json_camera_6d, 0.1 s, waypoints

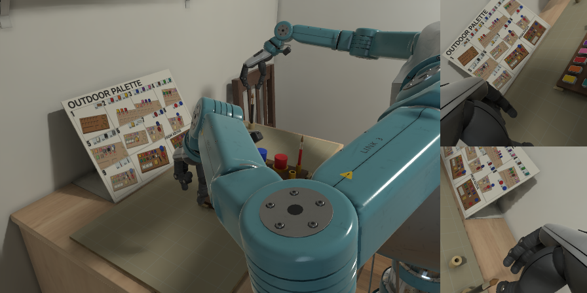R 125 -231 1267, 0 89 45, -100 -3 4, 21, tips 15 28 124, 24 64 125, 7 65 126. L -58 93 693, 0 89 45, 60 36 -71, 28, tips 15 -17 124, 15 -77 125, 6 -44 74. Base. Camera 554, 0 -89 -45
{"right": {"position": [0.125, -0.231, 1.267], "rotation": [-0.052, 0.453, -0.890, -0.999, -0.028, 0.044], "gripper": 0.021, "thumb": [0.015, 0.028, 0.124], "index": [0.024, 0.064, 0.125], "middle": [0.007, 0.065, 0.126]}, "left": {"position": [-0.058, 0.093, 0.693], "rotation": [0.800, -0.269, 0.537, 0.601, 0.364, -0.712], "gripper": 0.028, "thumb": [0.015, -0.017, 0.124], "index": [0.015, -0.077, 0.125], "middle": [0.006, -0.044, 0.074]}, "base": [0.000, 0.000, 0.000]}

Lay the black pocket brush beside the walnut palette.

{"right": {"position": [0.127, -0.174, 1.296], "rotation": [-0.051, 0.454, -0.889, -0.999, -0.026, 0.044], "gripper": 0.015, "thumb": [0.015, 0.032, 0.124], "index": [0.024, 0.060, 0.125], "middle": [0.007, 0.060, 0.126]}, "left": {"position": [-0.058, 0.093, 0.693], "rotation": [0.799, -0.269, 0.537, 0.601, 0.364, -0.712], "gripper": 0.028, "thumb": [0.015, -0.017, 0.124], "index": [0.015, -0.076, 0.125], "middle": [0.006, -0.044, 0.073]}, "base": [0.000, 0.000, 0.000]}
